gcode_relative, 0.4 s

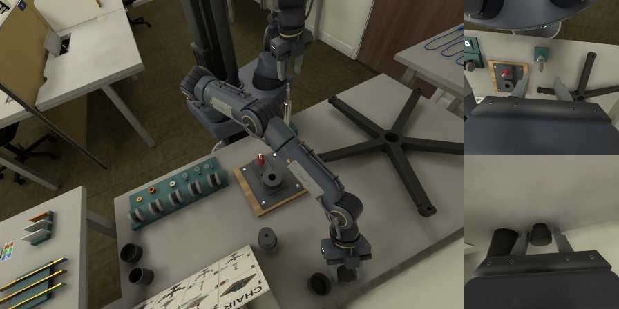R 793 -226 699, 47 -26 -84, 49 87 0, 51. L 295 32 987, 0 0 -100, 20 98 0, 50. Base. Camera 737 -421 1426, -56 22 -80, 57 80 -18

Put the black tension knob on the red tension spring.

T1 G91 G1 X0.2 Y0.5 Z0.6 A-0.1 B-0.1 C0.0 S45.3
